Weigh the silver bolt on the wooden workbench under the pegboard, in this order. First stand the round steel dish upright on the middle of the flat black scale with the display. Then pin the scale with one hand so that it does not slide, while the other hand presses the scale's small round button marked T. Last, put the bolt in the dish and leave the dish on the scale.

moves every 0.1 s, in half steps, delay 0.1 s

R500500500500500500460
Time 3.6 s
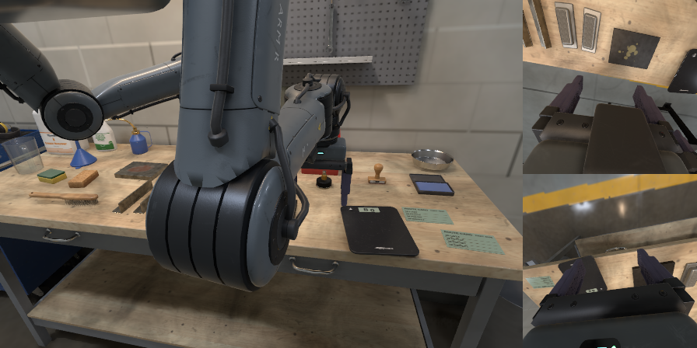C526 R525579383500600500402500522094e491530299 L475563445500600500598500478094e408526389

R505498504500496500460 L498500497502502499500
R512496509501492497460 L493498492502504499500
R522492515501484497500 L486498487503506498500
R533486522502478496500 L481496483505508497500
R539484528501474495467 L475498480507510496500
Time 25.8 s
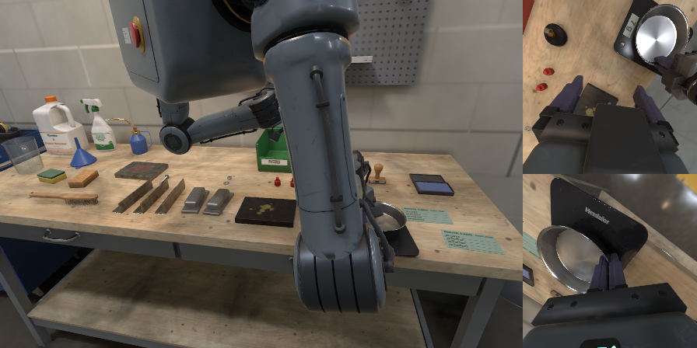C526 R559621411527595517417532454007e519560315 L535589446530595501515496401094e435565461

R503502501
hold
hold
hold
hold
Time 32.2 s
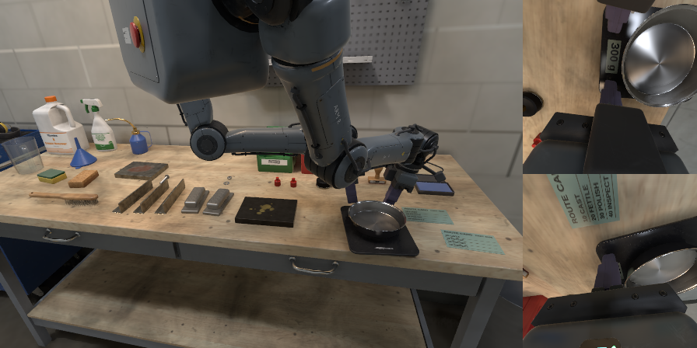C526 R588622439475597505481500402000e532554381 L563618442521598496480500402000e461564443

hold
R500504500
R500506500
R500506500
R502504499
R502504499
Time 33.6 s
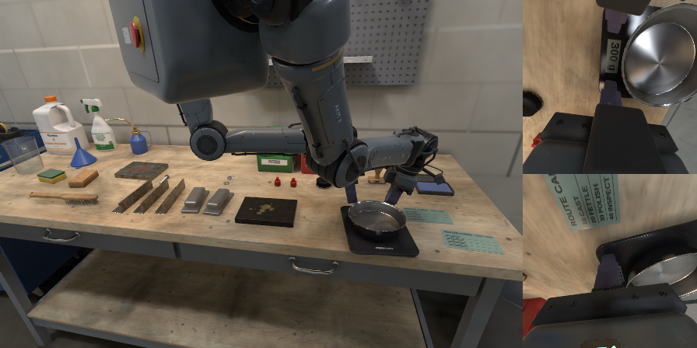C526 R589624439475597504481500402000e533554381 L563618442521598496480500402000e461564443

L500502500
L500506500
R500504500 L500510500
L500510500
L500512500
L500512500
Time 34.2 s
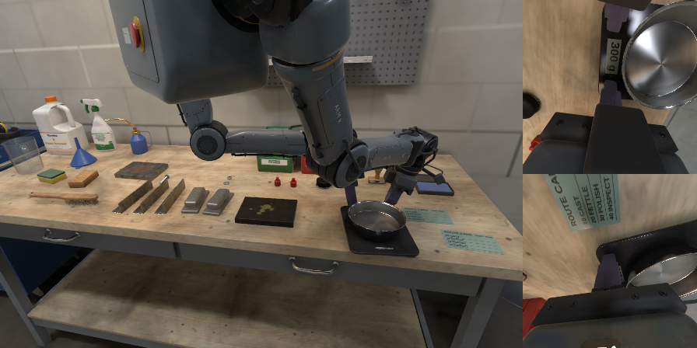C526 R589624439475597504481500402000e533554381 L563621442521598496480500402000e461564443

L500510500
L501508502
L499508503
L500508500
L500506500
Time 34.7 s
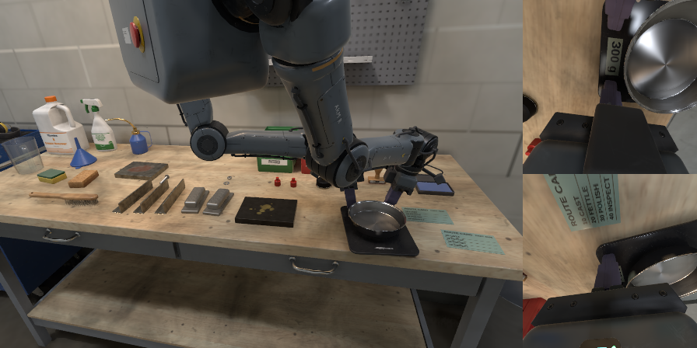C526 R589624439475597505481500402000e533554381 L563623442521598496480500402000e461563442

L500504500
L500504500
L500506500
L500506500
L500506500
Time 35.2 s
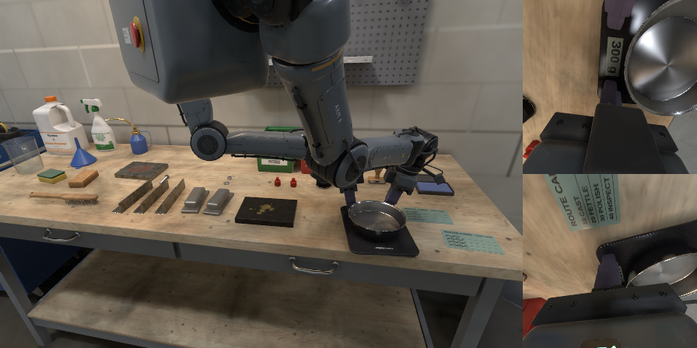C526 R589624439475597505481500402000e533554381 L563624442521598496480500402000e461563442

L500508500
L500500500
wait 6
L500500500
L500490500
L500480500
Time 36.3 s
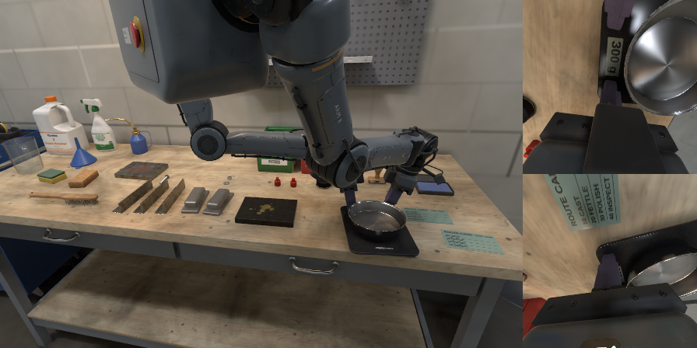C526 R589624439475597505481500402000e533554381 L563623442521598496480500402000e461563442

L500474500
L500474500
L500484500
hold
R499506498
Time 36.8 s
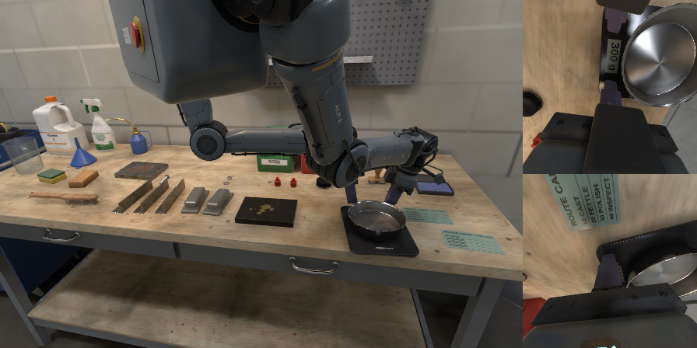C526 R589624439475597505481500402000e533554381 L563618442521598496480500402000e461564443

hold
hold
R499504498
hold
hold
R499506498
hold
L500500500
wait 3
R500492500 L498482501
R500478500 L493464504
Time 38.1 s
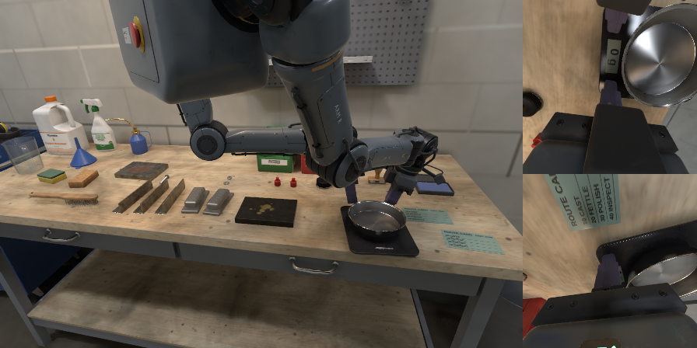C526 R589624439475597505481500402000e533554381 L563618442521598496480500402000e461564443

R501458502 L482454513500496500500
R503446501 L466456526499492503500
R504440500 L446466542498484504500
R506440499499502498500 L430474554498478504500
R512454489499510498500 L419482560498476504500
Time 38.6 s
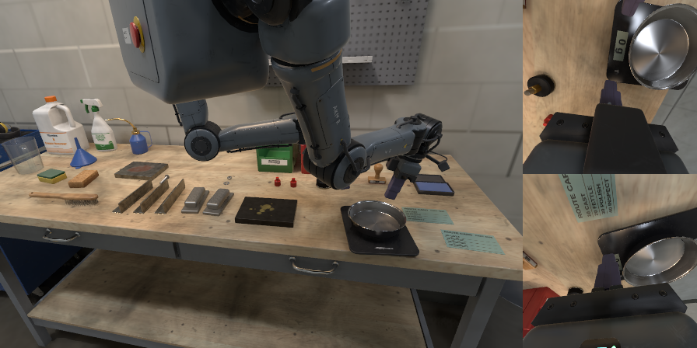C526 R590611439475597505481500402000e532555381 L554607449521598497490499401000e451565446

R518470476501516497500 L416484562499476505500
R524482466500520496500 L417486564499474505500
R524488466500522496500 L417488564499474503500
R526490465500524496500 L416492562498476504500
R527490462499524494500 L414494558499476505500
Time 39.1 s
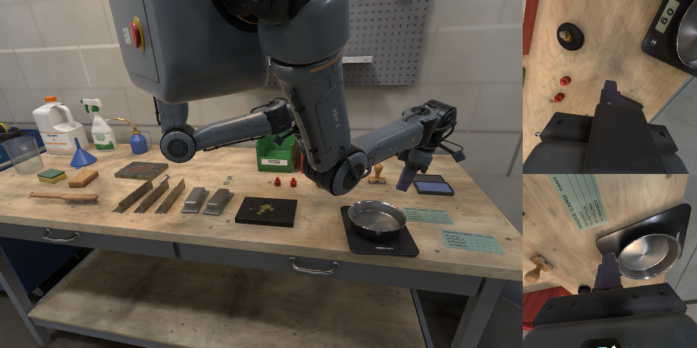C526 R595603432480598509464501407000e531557376 L530602467518598499513497401000e433565446

R527490462499524494500 L415496553499476505500
R525490463499524494500 L412500552498476504500
R527492462499524494500 L411502553499476503500
R527492459501524495500 L410502552500476504500
R527490462501524495500 L411500553499476505500e469486469
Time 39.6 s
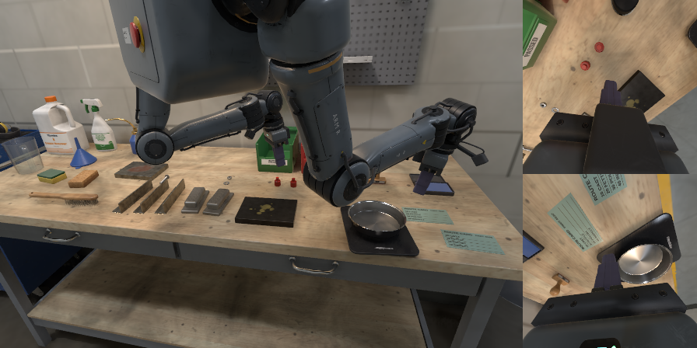C526 R602601421488599512443503418000e530559370 L506602482515599501536496407000e420562437

R527490462499524494500 L412500552498476504500
R527490459499524494500 L411502551499478503500
R527490459499524494500 L409502550499478505500
R527490462499524494500 L408500553499476505500
R525488463501522493500 L408500553500476504500
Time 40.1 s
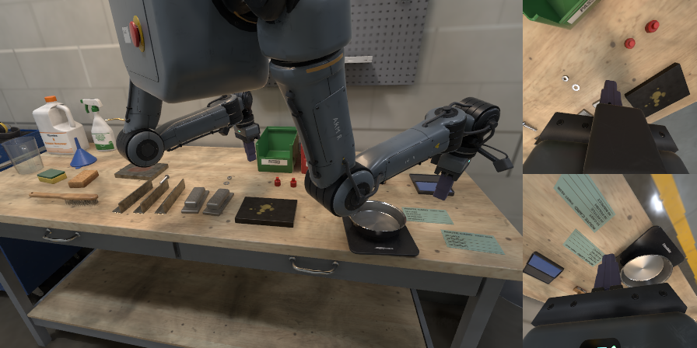C526 R610598410497599513426507433000e531560365 L481601496511599502555495417000e420559425

R524490461500522496500 L405502540499476505500
R526490460500524496500 L402504530498474504500
R523490468500522496500e510502478 L401506524498474504500e512500484
R519494473500516496500 L401508520499474505500e494500501
R511496480500512496500 L399506521499474505500
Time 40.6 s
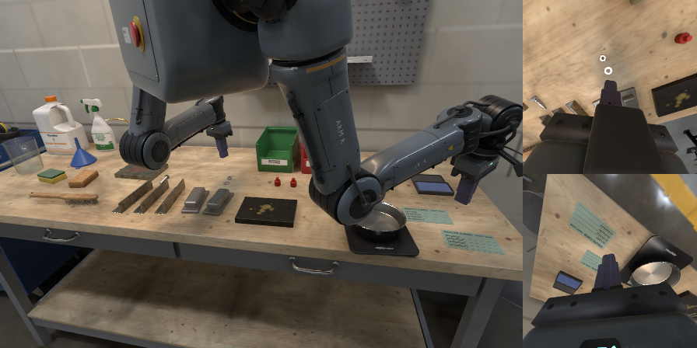C526 R616595400505599513414511450000e533561359 L454602505507600502574496433000e424559421

R508496486499508498500 L399504521499476505500
L401504520498476504500
L401506520498474504500e501508522
L398506519499474505500
L397510517499476505500
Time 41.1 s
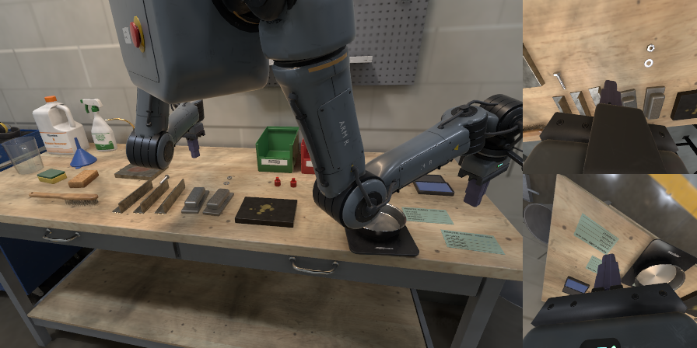C526 R618595398507599513412512454000e533561358 L426603511503600502588498453000e426561425

L402520514498478504500
L409530510498480504500
L424536504498486504500
L439536502499490503500
L457528501499494503500
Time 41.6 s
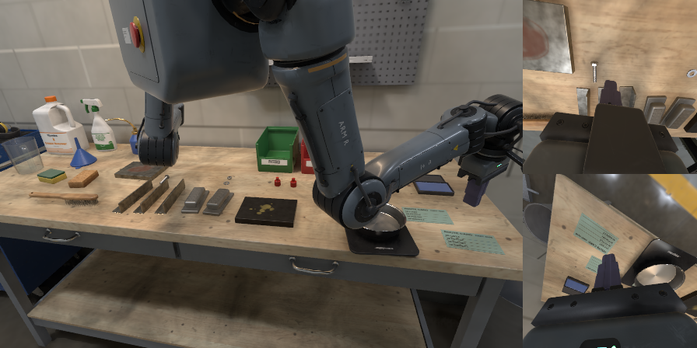C526 R618595398507599513412512454000e533561358 L401610513500600500595500469000e431564434

L473520501498496501500
L487512501
hold
L502500499501500502500
hold
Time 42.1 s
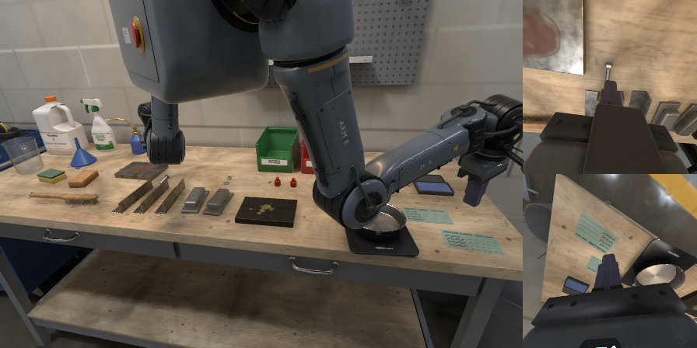C526 R618595398507599513412512454000e533561358 L396613514500600500596500472000e432564436

hold
R500500500500500500540 L500506500500500500536
R500500500500500500540 L498512501
R500500500500500500540 L498520501500498500500
R500500500500500500540 L499524503
